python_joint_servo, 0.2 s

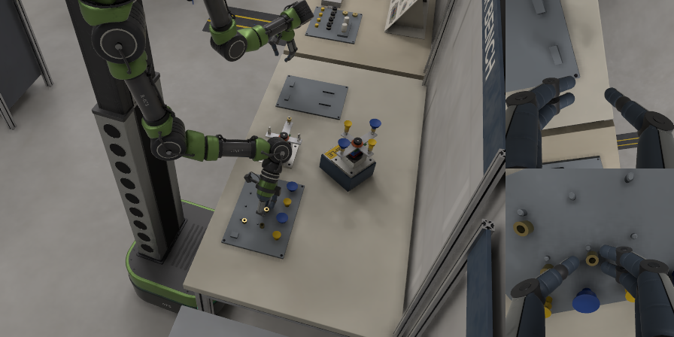R joints -29 4 75 -33 -103 -55, 419 -99 29, 0 -1 -100, 11 99 -1, 25, tips 0 -22 145, 12 21 146, -12 21 146. L joints 59 8 86 -39 -105 -78, 237 609 121, -1 0 -100, -97 22 1, 36, tips 0 27 145, 12 -26 147, -12 -26 146. Torso joints 841. Base. Camera 709 -1020 1374, -22 61 -76, 94 35 1
right.servo_j([-0.507, 0.075, 1.309, -0.573, -1.797, -0.966])
right.gripper.move(0.025)
right.move_thumb(0.000, -0.022, 0.145)
right.move_index(0.012, 0.021, 0.146)
right.move_middle(-0.012, 0.021, 0.146)
left.servo_j([1.024, 0.139, 1.505, -0.689, -1.832, -1.369])
left.gripper.move(0.036)
left.move_thumb(0.000, 0.027, 0.145)
left.move_index(0.012, -0.026, 0.147)
left.move_middle(-0.012, -0.026, 0.146)
torso.move(0.841)
base.move(0.000, 0.000, 0.000)

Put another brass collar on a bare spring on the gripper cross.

right.servo_j([-0.506, 0.079, 1.293, -0.571, -1.784, -0.959])
right.move_thumb(0.000, -0.021, 0.145)
